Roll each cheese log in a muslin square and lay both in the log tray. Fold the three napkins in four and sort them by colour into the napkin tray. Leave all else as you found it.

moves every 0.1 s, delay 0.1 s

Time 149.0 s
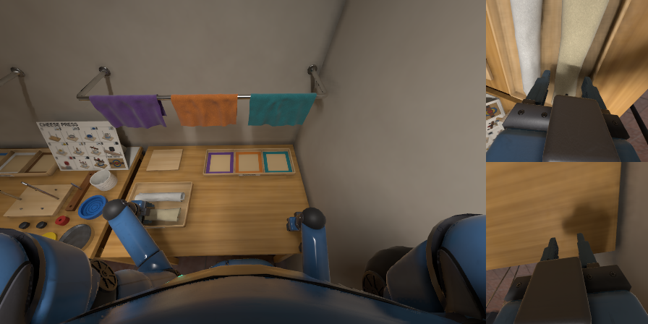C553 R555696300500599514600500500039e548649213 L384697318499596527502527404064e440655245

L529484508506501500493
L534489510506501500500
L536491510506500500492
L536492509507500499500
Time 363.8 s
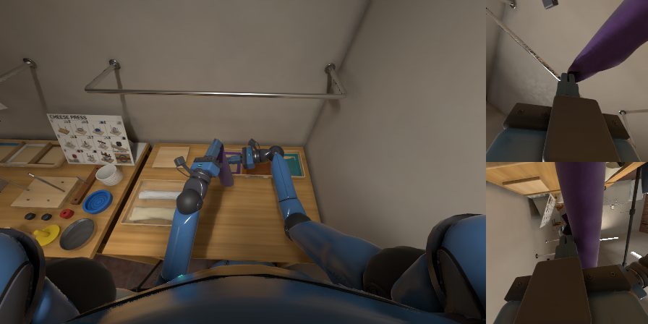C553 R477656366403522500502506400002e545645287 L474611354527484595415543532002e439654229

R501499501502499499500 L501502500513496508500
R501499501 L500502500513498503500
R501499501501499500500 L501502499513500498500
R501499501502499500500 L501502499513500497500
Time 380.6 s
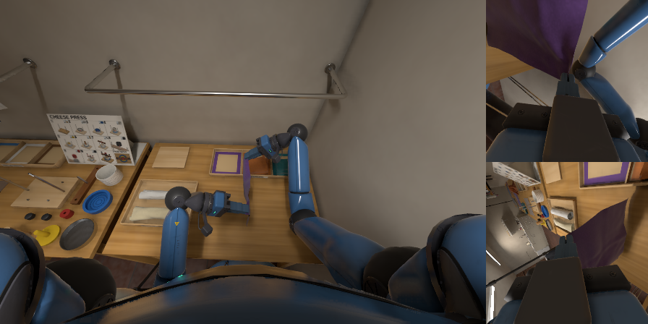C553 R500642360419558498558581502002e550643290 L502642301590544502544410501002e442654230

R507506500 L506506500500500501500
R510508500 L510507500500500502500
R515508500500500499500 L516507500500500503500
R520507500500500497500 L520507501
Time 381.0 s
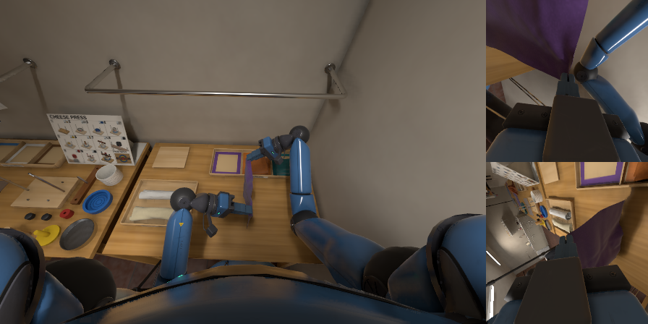C553 R504645361419559498558581501002e551644289 L505645301589546502546411501002e441654230

R522508501500499495500 L521508501500500502500
R522510501500500495500 L521510500500500502500
R521512501501500494500 L520512500501500502500
R520515500503500493500 L519515500500500502500
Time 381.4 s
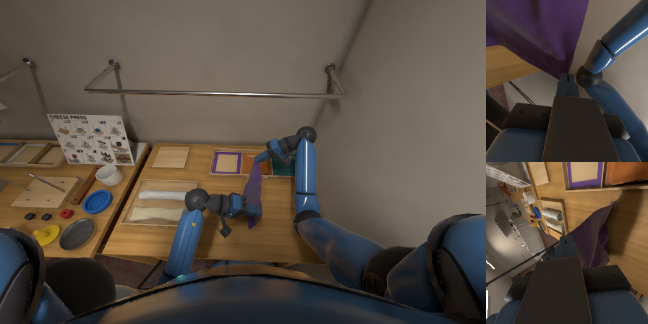C553 R514650361424565498565576502002e554644288 L516650301587549502549413500002e439654233

R517517500503500492500 L517517500500499503500
R516518500503500492500 L516518500500499503500
R516519500503500492500 L516518500500500502500
R516519501503500491500 L515518501500500502500
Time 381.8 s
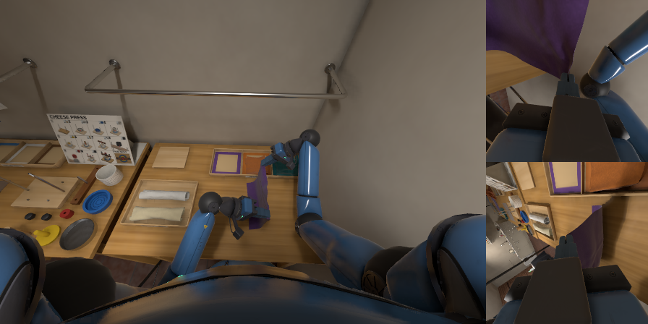C553 R522658361432573501573568505002e555645286 L524658302585552502552415501002e439655234

R516519501503501490500 L515518501500500503500
R515519500502501490500 L515519501500500503500
R514519499502501490500 L515520500500500503500
R514520499502501489500 L514520500500500503500
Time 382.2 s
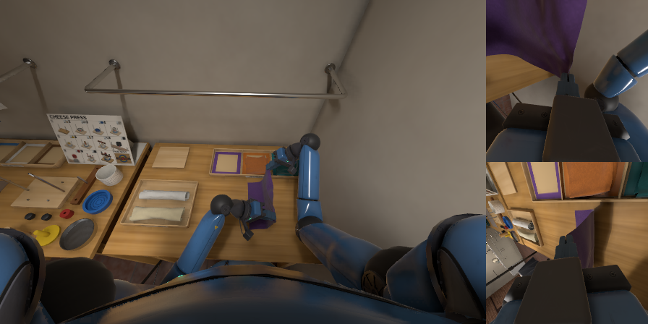C553 R529666361443582505582557507002e555647284 L530667302583556502556417501002e439655237

R513520500502501488500 L513519500500500504500
R512518500502501489500 L512518501500500504500
R510516500501501491500 L510516501
R508512500501500492500 L508512500500500502500
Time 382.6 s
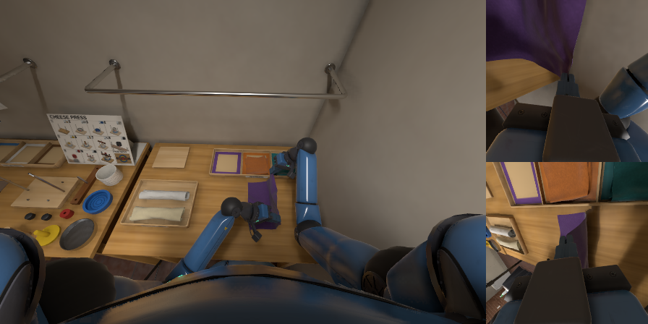C553 R534674361457590507590543506002e554648281 L536675302580560502560420501002e441655239

R506508500501500494500 L505508500
R503505500 L502504500500500501500
R501502500500501499500 L501502500
hold
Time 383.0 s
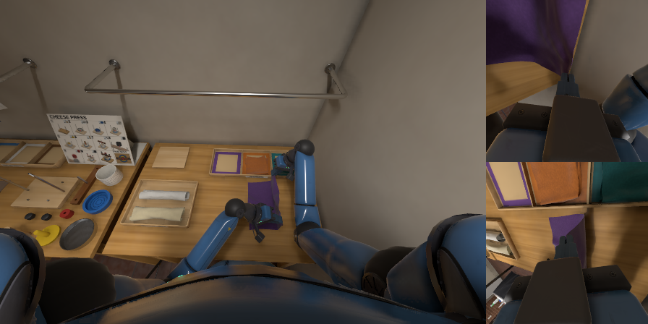C553 R536677361462592508592538506002e553648280 L537677302579561502561421501002e442655240

hold
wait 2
R499501500500500499500 L498501500
R498502500501500497500 L497502500500500501500
R496503500501500495500 L496503500
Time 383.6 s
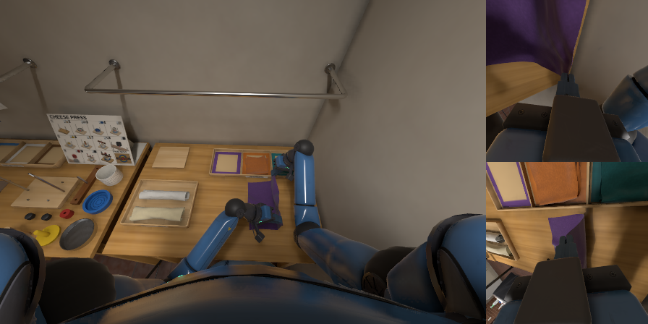C553 R535677361463592509593537506002e553648280 L537677303579561502561421501002e441655240

R494504500501501493500 L494505501500500501500
R492507500501501491500 L491507501500500501500
R490509501501501489500 L490509501500500502500
R489510501501502487500 L489511501500500502500
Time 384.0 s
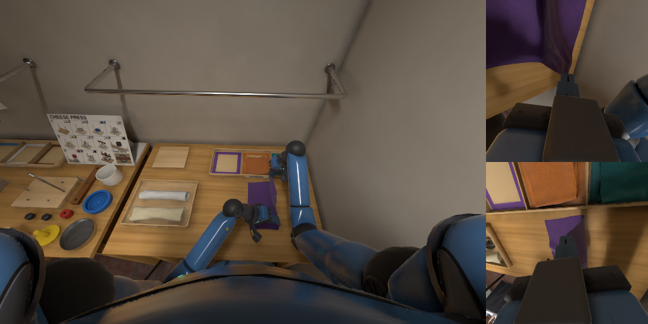C553 R532681362476597510597523505002e549649279 L533681303578563501563422501002e440655239

R489511501501502487500 L488512501500500502500
R488512501501502487500 L487512501500501502500
R488511501500502487500 L487512501500501503500
R488511501500502487500 L487512501500500503500
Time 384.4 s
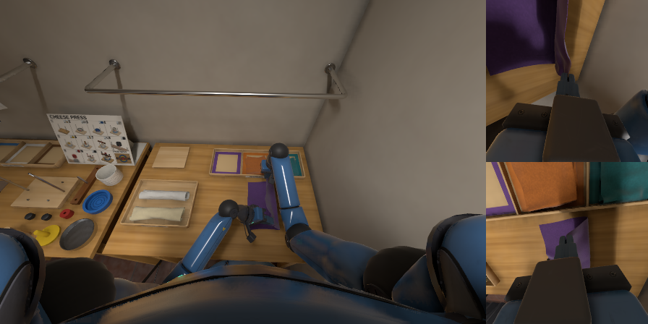C553 R527686362496599511600503502002e544648279 L528686304576565501565424500002e439655237

R489512502499502487500 L487512501500500503500
R488513502498502487500 L487512501500501502500
R488513502498502487500 L486514501500501502500
R487514502498502488500 L485515502500501503500
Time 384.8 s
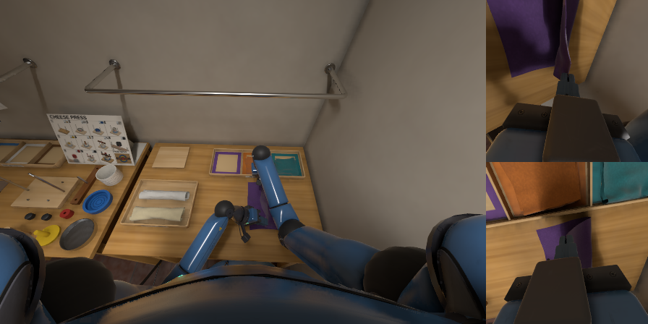C553 R522692363517598509599483500002e538646283 L522692304574568500568426500002e439655235

R486515501497502489500 L485515502
R486515501497502490500 L484516502500500502500
R486515501497501491500 L484516501500500502500
R485515501497500492500 L484515501500501503500
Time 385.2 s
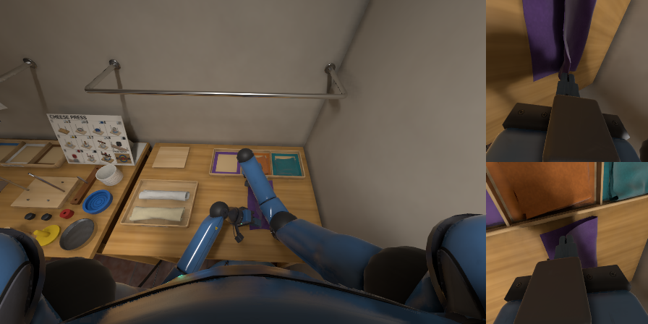C553 R516699364532595504595468498002e531642289 L515699305571570499570429499002e439655233

R485515501497501494500 L485514500
R488512500498501495500 L488512500
R490509500498500497500 L490510500500500501500
R494506500 L493506501
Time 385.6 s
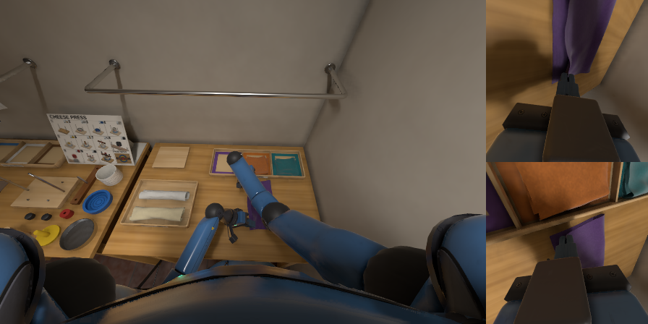C553 R510704364540592500592460499002e524636294 L510704305570571499571430499002e439654232

R496503500500500499500 L496504500
hold
L500500500
hold
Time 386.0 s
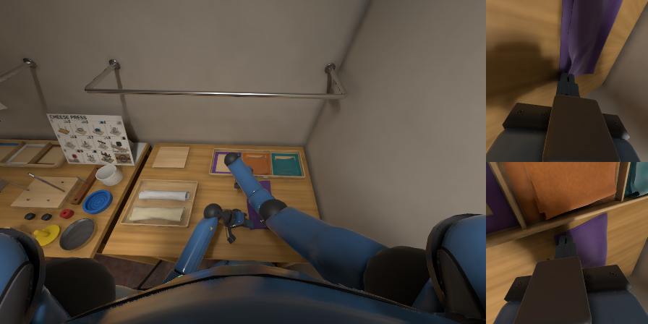C553 R509705364540591500591460499002e523635295 L508705305570572499572430499002e439654232

R501500500499500500500
hold
hold
R500500500500500500514 L500500500500500500514
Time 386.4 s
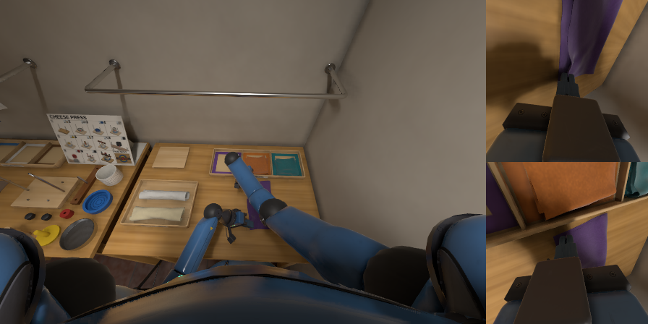C553 R509705364540591499591460499002e523635296 L508705305570572499572430499002e439654232

R499499500500500500507 L500500500500500500507
hold
R500500500
hold
hold
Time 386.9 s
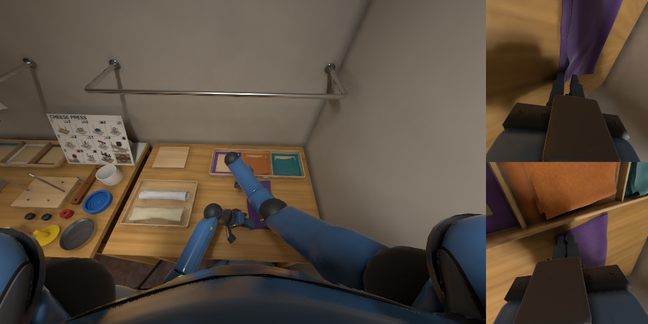C553 R509706364540591499591460499007e523635296 L508705305570572499572430499011e439654232

R501499500500500500509 L500499500500500500509
R503498500 L502497500
R505497499 L504495499
R503496499 L502495499
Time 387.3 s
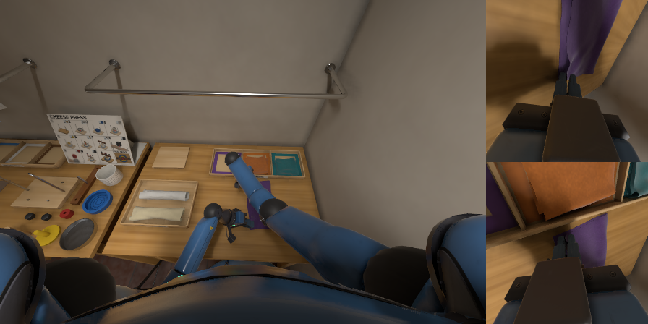C553 R510705364540591499591460499016e524635295 L509704305570572499572430499016e439654232

R500494500 L499495500
R498493500 L496494500
R496491500 L494493500
R496490500 L493492500
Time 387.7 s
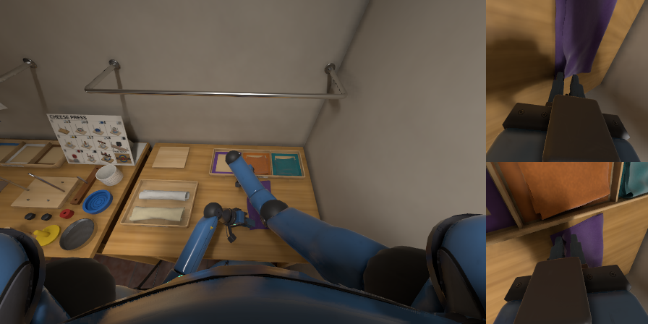C553 R510702364540592499592460499016e524635295 L508702305570572499572430499016e439654231

R496490500 L494492500
R497492499 L495493500
R498494500 L496495500
R499497500
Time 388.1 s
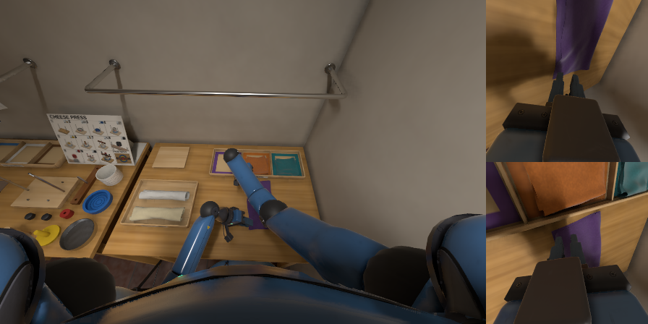C553 R508699364540592499592460499016e523635295 L506699305570572499572430499016e439654230

hold
hold
hold
R502499499500499500500 L500499500500499500500
R504498499500497501505 L500498501499497501505
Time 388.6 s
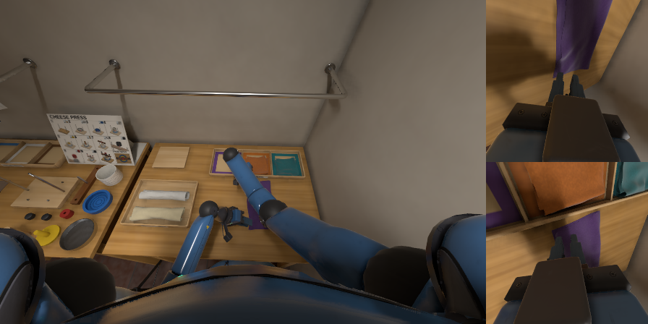C553 R508698364540591499591460499016e523635295 L505699305570572499572430499016e439654230

R507497499500493502500 L500497502496495501500
R510496498499490503500 L500496504494492501500
R513496497498487504500 L500496506493489502500
R514495496498485504506 L501495507492488502500
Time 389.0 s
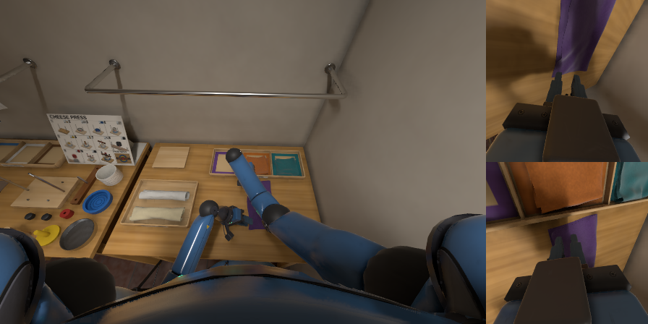C553 R511697363537593502592463511021e528640290 L505697307569573501572432511021e439654231

R515495495498484504500 L501495508491487502500
R515496494498483505503 L501496508491486502505
R515497494498483505500 L501497508491486503500
R514498494498483504503 L500497508490486503503
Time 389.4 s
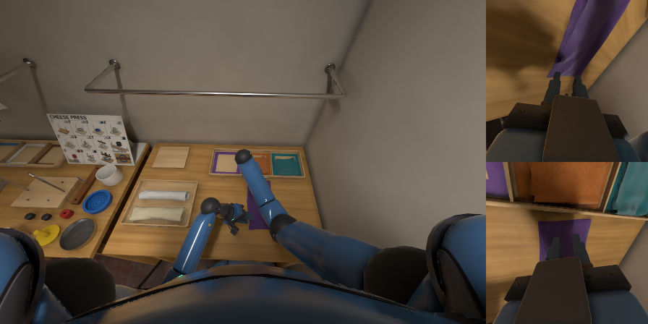C553 R518695361529596508589471535026e535646282 L506695310566575505570437534026e440655233

R513499493498483504500 L500497509490486502500
R511499492498483505500 L501498510491486502500
R511499491498483505500 L501499509491486502500
R510499491498483505505 L501499509491486503505
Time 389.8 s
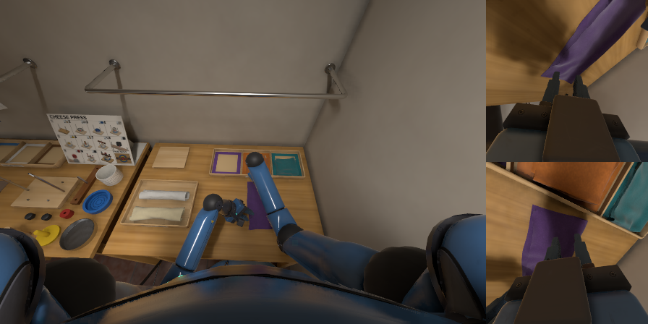C553 R523694357519598512578478558029e540649275 L506695314561579507562446557029e441655237

R509500491498483505500 L502499510491486503500
R509500490498483504503 L502500510490485502503
R508501490498483504500 L502501510490485502500
R507502490497483505503 L502501510491486502500
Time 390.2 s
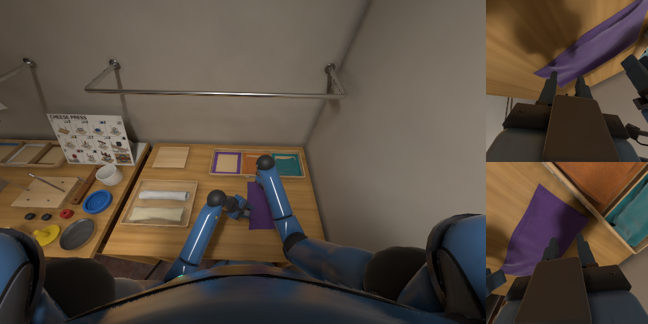C553 R527694354510599512564484575037e543651271 L507694318557582508551457575037e442655240

R507503488497483505500 L503502511491486502500
R507504487498483505500 L504503511491486503505
R507505486498483505500 L505503511491486503500
R506505486498484504505 L505504512491486502503
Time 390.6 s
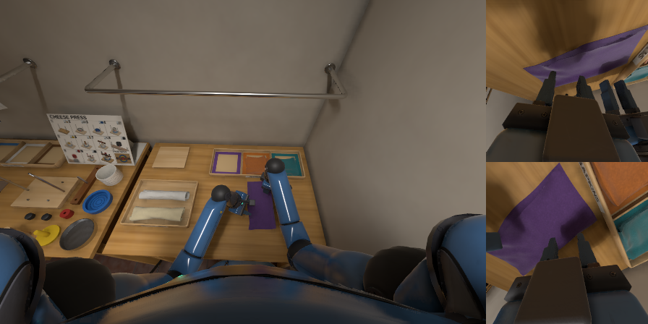C553 R530696348498600510540492591040e547653265 L508696323552585508532472591042e446655248

R505507485498484504500 L505506513490486502500
R505508485498483505503 L506506512490486502500
R504509484498483505500 L506506512491487502500
R504508484498484505500 L506506512492487502504
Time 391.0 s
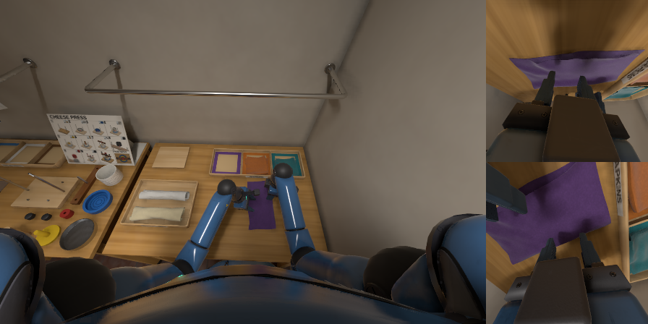C553 R533698342490599506519496598048e549654261 L510698328548588506514485598045e448654253

R503508486498486504500 L506506511493488502500
R502506489499489503500 L505505508494491502500
R501504492499493502500 L503503506496494501500
R501503495499496501505 L501502503498496500500
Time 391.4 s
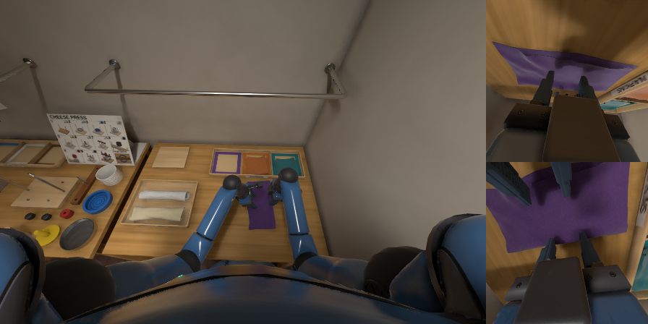C553 R534702335483599500497499600048e550654257 L513701333544590504497498600049e452653260

hold
L500500500
R499499500500500500497
hold
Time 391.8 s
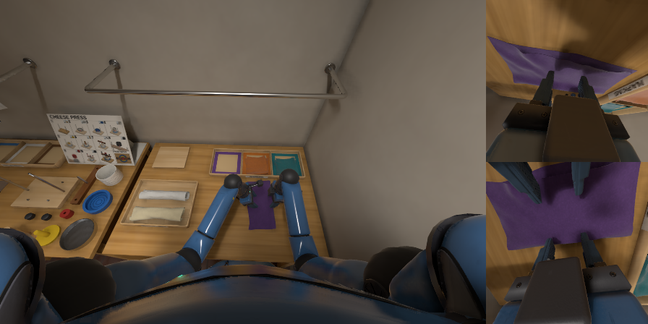C553 R534702335482598499494500600053e550654256 L513701334544590504494499600049e452653260

R500500500
hold
hold
hold
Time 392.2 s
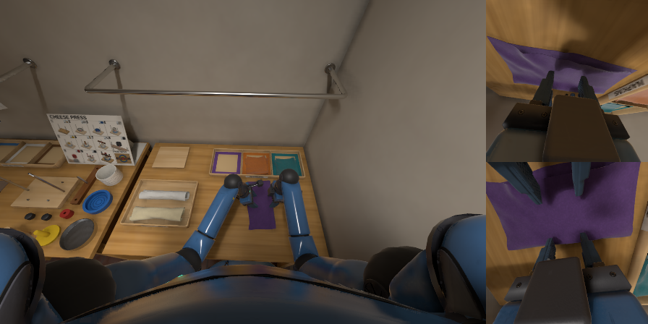C553 R534702335482598499494500600050e550654256 L513701334544590504494499600049e452653260

R497508499500500499500 L499509500
R495516499500500498500 L498517500500500499500
R496515499 L498515500
R498509500500500499492 L498510501500500499494
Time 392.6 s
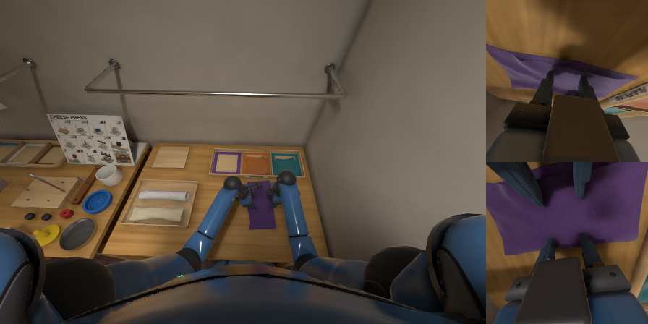C553 R533707334484599499494500600050e550654256 L513706334545589504494499600049e452653260

R500504501
R500503502500500500490 L499504502500500500490
R500503503 L500504504500500501490
R500503504500500501490 L500504505500500501490
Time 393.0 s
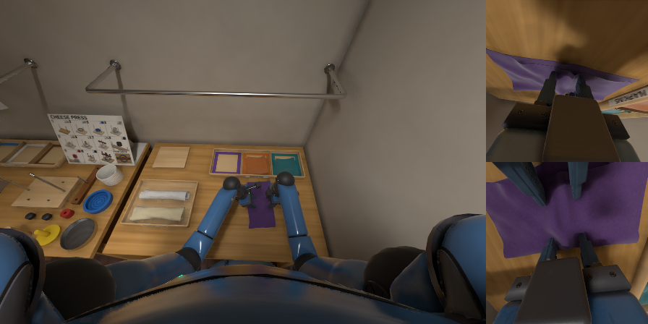C553 R532708336485599499494500600040e550654258 L513707336546589503494499600035e452653262

R500503505500500501490 L500504504
R500503504500500500490 L500504504500500500490
R500503504500500500490 L500504504
R500503504500500500490 L499504504500500500494
